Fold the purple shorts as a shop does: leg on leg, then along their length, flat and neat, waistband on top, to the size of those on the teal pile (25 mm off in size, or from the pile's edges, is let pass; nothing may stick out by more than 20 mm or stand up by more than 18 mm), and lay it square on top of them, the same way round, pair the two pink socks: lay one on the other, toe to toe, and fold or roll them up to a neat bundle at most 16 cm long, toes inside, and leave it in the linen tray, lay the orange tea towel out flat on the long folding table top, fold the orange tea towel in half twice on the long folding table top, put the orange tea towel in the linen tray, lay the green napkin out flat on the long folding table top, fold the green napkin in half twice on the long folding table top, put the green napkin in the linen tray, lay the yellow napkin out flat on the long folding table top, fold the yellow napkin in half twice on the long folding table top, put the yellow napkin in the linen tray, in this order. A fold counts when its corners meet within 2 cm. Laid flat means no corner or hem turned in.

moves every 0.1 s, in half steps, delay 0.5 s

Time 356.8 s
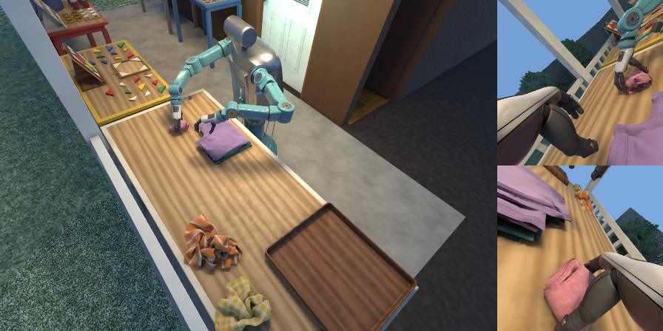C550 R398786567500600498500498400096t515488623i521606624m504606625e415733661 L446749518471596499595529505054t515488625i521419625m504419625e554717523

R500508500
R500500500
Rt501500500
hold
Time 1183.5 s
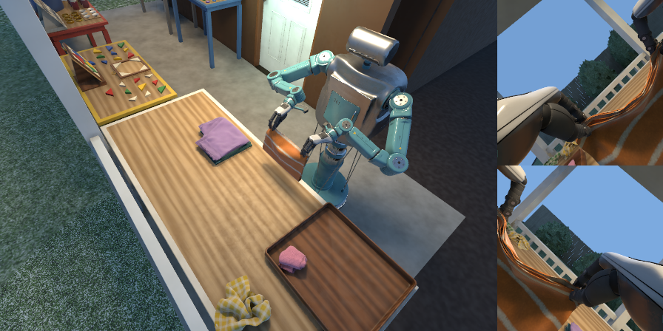C550 R539725501460582459442443442000t515538625i521552626m502551626e549720602 L573726457450582473573557539000t515463626i521448626m502449626e672720437

hold
hold
hold
hold
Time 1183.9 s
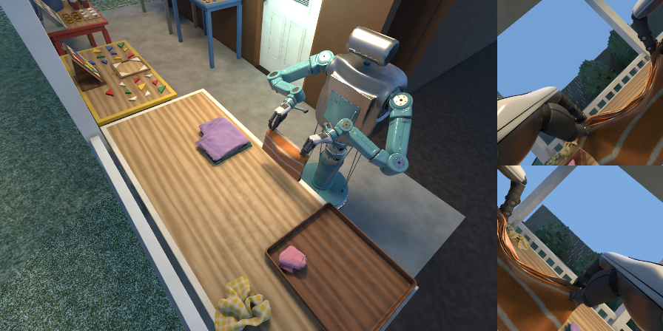C550 R539725501460582459442443442000t515538625i521552626m502551626e549720602 L573726457450582473573557539000t515463626i521448626m502449626e672720437

hold
hold
hold
hold
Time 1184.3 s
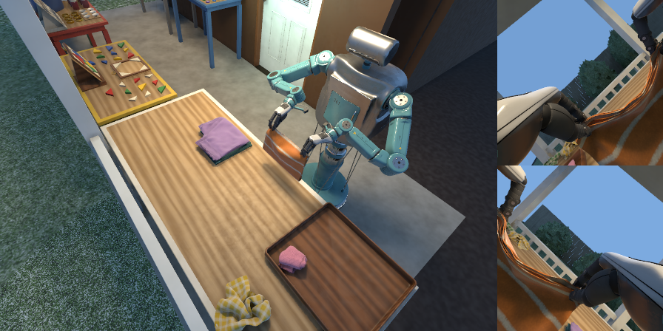C550 R539725501460582459442443442000t515538625i521552626m502551626e549720602 L573726457450582473573557539000t515463626i521448626m502449626e672720437

hold
hold
hold
hold
hold
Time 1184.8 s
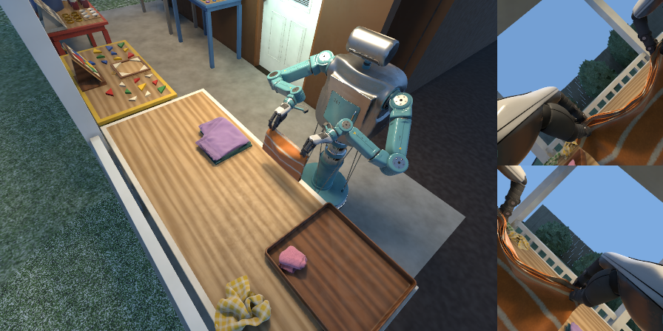C550 R539725501460582459442443442000t515538625i521552626m502551626e549720602 L573726457450582473573557539000t515463626i521448626m502449626e672720437

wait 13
B501501500
B502505500
B503512500
B505520500
B507527500
B508534500
B510540500
B511546500
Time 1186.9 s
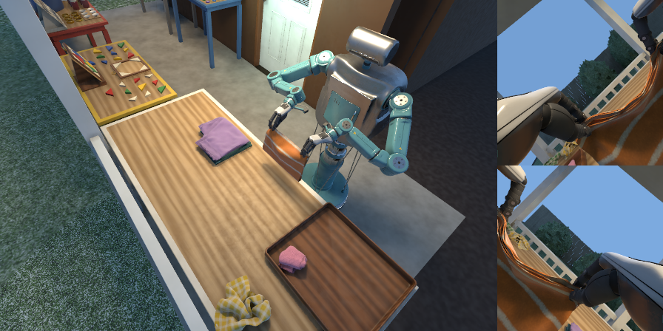C550 R539725500460582459442443442000t515538625i521552626m502551626e550720600 L573725456450582473573557539000t515463626i521448626m502449626e672720435

B513551501
B514555501
B515559500
B516563500
